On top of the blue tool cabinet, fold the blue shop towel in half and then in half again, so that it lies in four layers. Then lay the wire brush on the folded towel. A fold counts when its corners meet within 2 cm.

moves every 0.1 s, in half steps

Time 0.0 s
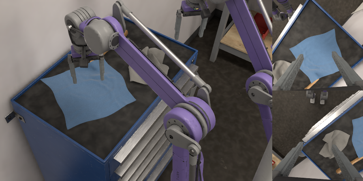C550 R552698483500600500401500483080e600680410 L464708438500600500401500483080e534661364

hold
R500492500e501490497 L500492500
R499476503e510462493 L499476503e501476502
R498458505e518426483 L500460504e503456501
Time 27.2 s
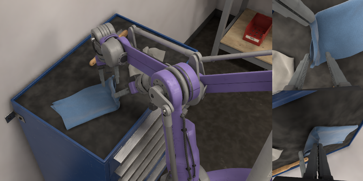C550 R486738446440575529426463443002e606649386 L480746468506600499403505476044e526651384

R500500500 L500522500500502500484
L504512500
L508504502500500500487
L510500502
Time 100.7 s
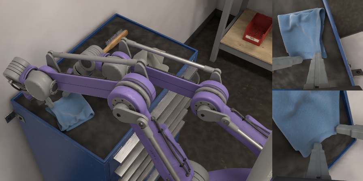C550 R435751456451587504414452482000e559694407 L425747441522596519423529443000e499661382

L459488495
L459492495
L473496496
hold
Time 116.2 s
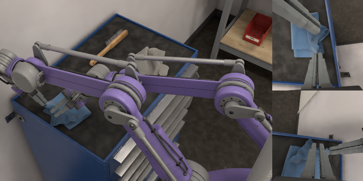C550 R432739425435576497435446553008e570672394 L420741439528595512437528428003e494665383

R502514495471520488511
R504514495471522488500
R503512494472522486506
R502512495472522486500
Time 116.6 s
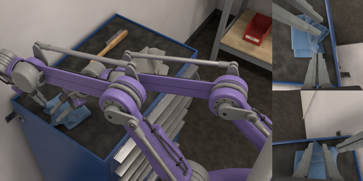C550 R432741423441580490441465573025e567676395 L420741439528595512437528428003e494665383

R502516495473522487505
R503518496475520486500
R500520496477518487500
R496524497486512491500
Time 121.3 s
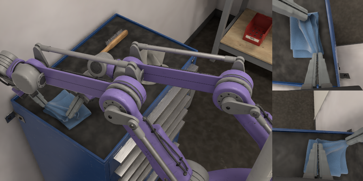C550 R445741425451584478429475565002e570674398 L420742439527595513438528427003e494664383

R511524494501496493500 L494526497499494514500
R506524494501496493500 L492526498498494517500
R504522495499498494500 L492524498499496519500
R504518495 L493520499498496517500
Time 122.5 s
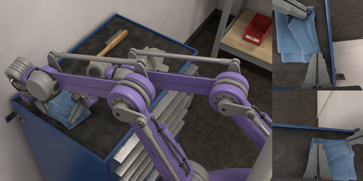C550 R446749424455586477425478563008e568676399 L420751437512599511438516423003e499661382

R499498503499500498503
hold
R496498502500500500512 L500500500500500500515
L500500500500500500504
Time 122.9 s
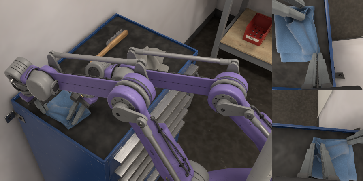C550 R445749424456587477425479563016e567677399 L419751438511599511438516423003e499661382

R500498500 L500500500500500500507
R500498500
R500496500 L500498500500500500511
hold
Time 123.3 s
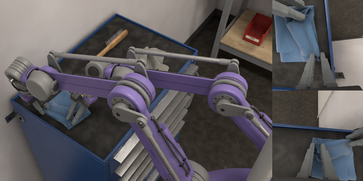C550 R445749424456587477425479563016e567677399 L419751438511599511438516423016e499661382

R500496500 L500498500
R504486503 L500492500
R506476503 L500486500
R509472504 L502482499
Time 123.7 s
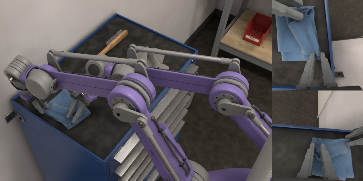C550 R446746424456587477425479563016e568676399 L419749438511599511438516423016e500660382

R510470506 L504480503
R513462507 L508476511501502497500
R515454508 L513474520501504493500
R516452509 L518472525502506492500
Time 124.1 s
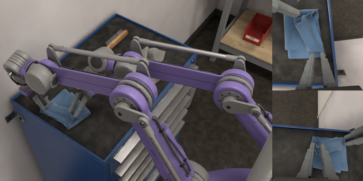C550 R448739426456587477425479563016e571673399 L421745439513599511438517424016e501660382

R516456509 L518474525502506492500
R509472504 L512484514502504495500
L505494504
hold
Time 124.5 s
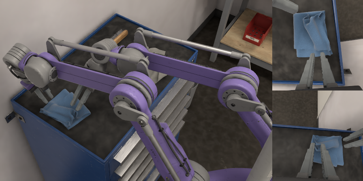C550 R451731427456587477425479563016e573671398 L424740443518598512436521426016e500660383

hold
R536494504505494497509 L497500499501510502505
R572486507512488496521 L496500497501520506500
R596482510515484494500 L496500497502526508500
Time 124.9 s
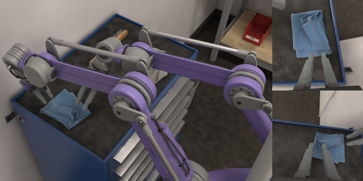C550 R458730428458588478422477559029e578666397 L423740443517598511431520431021e501660383

R608480511517480493520 L496500497502530508503
R613480512516478492500 L494502497502532508500
R612480511516478492512 L494502497500532509503
R614480510518478491500 L495504496500532509500
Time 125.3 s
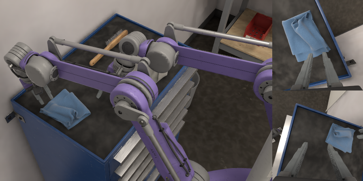C550 R479726429464592482414475545056e595655392 L422741442514599510417517447027e501660383

R614480510517478489512 L495502496500532509504
R612480511515478490500 L495502496500532509500
R611480513515478490508 L494504497499534507500
R613480512514478488500 L494506497499534507500
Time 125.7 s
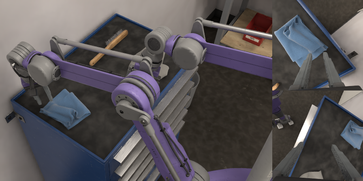C550 R503722431473596489407477527079e611648385 L421741441509599507406511468031e502660383

R614480510512478489500 L494506497499532507500
R614480510512478489500 L495506496499532507500
R612480511512476489500 L495506496497532506505
R612480511512476489500 L494506497497532506500
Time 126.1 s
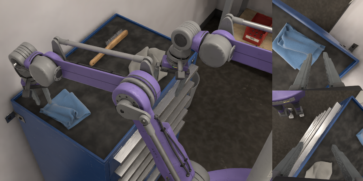C550 R528717433482598494402482509080e626645376 L420742440506600504400506493031e502659384

R612482511511478487500 L494508497498532505500
R613480512511478487500 L496508497498532505497
R608480511511478487500 L495508496497532506500
R588484508510482488500 L496512497497526506500
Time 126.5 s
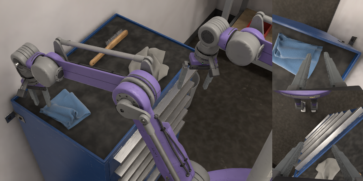C550 R555713435491600501401491489080e638646365 L419744440502600501402501520033e503659384

R560490507506488490500 L497518499499518503500
R530496505502494495500 L497526499
L497528499500502500500
L498524501
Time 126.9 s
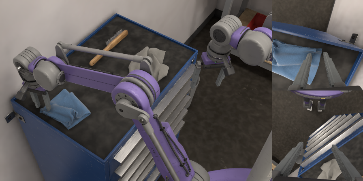C550 R563711436495600503402496483080e641647361 L418749439500600501404500528033e502660384

L500516500498500501495
L499510498
R500500500 L497504499500500500491
hold
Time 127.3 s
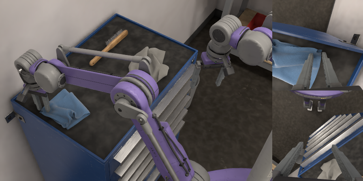C550 R563711436495600503402496483080e640646362 L418752439500600500404500528024e501661385

L496500502500500500494
hold
L498500501
hold
hold
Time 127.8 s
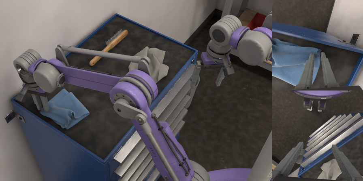C550 R563711436495600503402496483080e640647362 L417751440500600500404500528018e501661385

L500488500
L500476500500500500509
L500470504
L500468509500500500527
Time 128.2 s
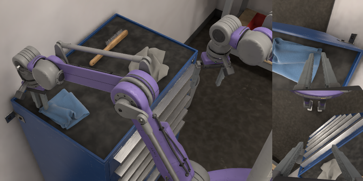C550 R563711436495600503402496483080e640646362 L417747440500600500404500528027e502660385

L502466517
L502468521
L502480517
hold
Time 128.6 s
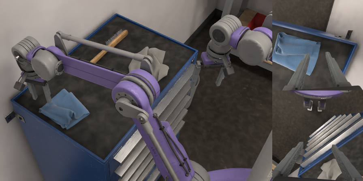C550 R563711436495600503402496483080e640646362 L418741443500600500404500528045e502660386

hold
hold
L518492525503504501500
L537486553503506501500
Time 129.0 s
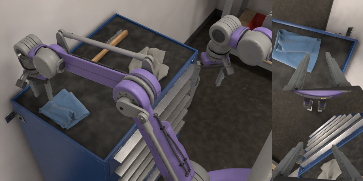C550 R563711436495600503402496483080e640647362 L420740447500600501404500530045e503660386

L552484572502508499500
L557482581502510499500
L561484585503512501500
L561486585504510500500
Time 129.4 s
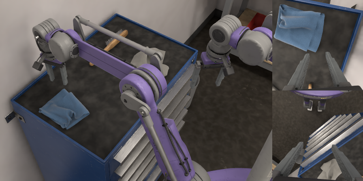C550 R563711436495600503402496483080e640646362 L433737464500600502407499537045e507660390

L561490585504510498500
L561492585504510498500
L562494587504512500500
L562496587504510500500
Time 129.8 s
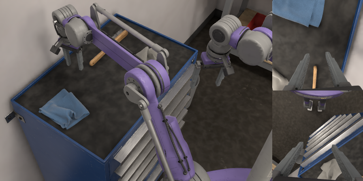C550 R563711436495600503402496483080e640647362 L447735483501600505410498544045e510662397

L562498587503510501500
L561502585503510501500
L561504585504512498500
L561506585504512498500
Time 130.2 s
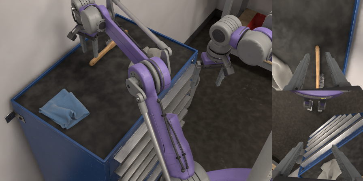C550 R563711436495600503402496483080e640647362 L460735501501600506414498551045e511668405

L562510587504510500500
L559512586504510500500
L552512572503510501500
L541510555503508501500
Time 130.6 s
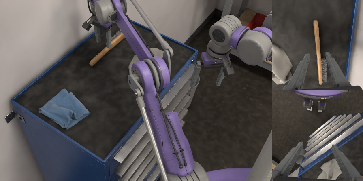C550 R563711436495600503402496483080e640647362 L473738517501600508418497557045e513677416

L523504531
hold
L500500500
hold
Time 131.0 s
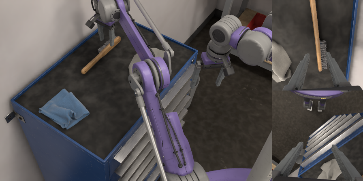C550 R563711436495600503402496483080e640647362 L474738520501600509418496558045e514680419

L496502497
L478508476494500501500
L460518451488500502500
L460534451488500502500
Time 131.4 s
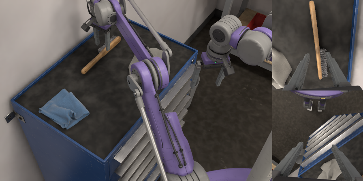C550 R563711436495600503402496483080e640646362 L469741513500600503418498558045e513679417

L472548465489500501500
L486548482
L494538494498500501473
L499522498
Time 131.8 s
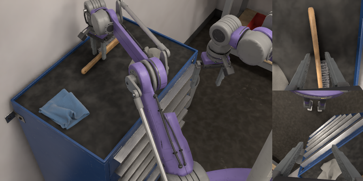C550 R563711436495600503402496483080e640647362 L466749510500600500418500558041e511679416

L502508499
hold
L500500500500500500483
hold
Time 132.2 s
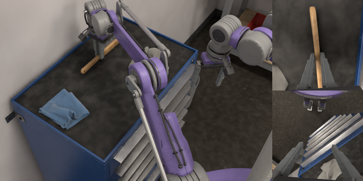C550 R563711436495600503402496483080e640646362 L466750510500600500418500558014e512678416

hold
hold
L500502500
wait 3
L500496500
L500478496500496500500
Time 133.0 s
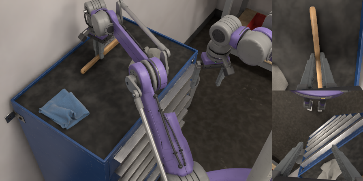C550 R563711436495600503402496483080e640647362 L466750510500600500418500558014e511678416

L498454488500492500500
L495440469500482500500
L491438453500472500500
L490444451500470500500
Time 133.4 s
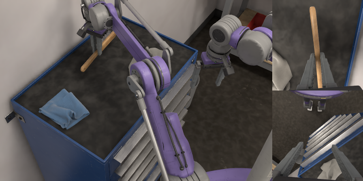C550 R563711436495600503402496483080e640646362 L465737503500600500410500544014e513672411

L492456459500476500500
L495476478500486500500
hold
L500500500
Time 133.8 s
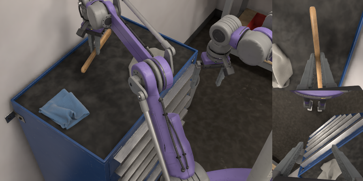C550 R563711436495600503402496483080e640647362 L464733499500600500407500536014e514668407

hold
L501500497500498500500
L498498483500490500500
L493496465500480500500
L489494449502470499500
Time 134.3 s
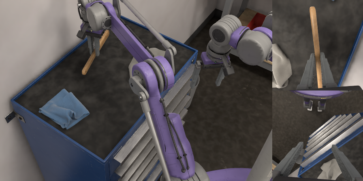C550 R563711436495600503402496483080e640646362 L463733495499600500404500529014e514666404

L487494441502464499500
L488496439500460500500
L487496437500460500500
L487496437499462498500
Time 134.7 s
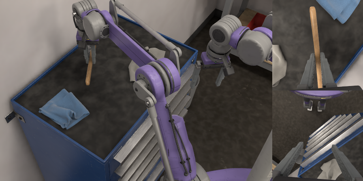C550 R563711436495600503402496483080e640647362 L460732482500600500400500501014e517659395

L487498437499462498500
L488500439500462500500
L488500439500460500500
L489502438500460500500
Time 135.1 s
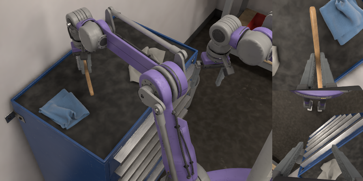C550 R563711436495600503402496483080e640646362 L457732468500600500404500472014e519654386

L489504436498462501500
L487506437498462501500
L488506439500462500500
L487510437500462500500
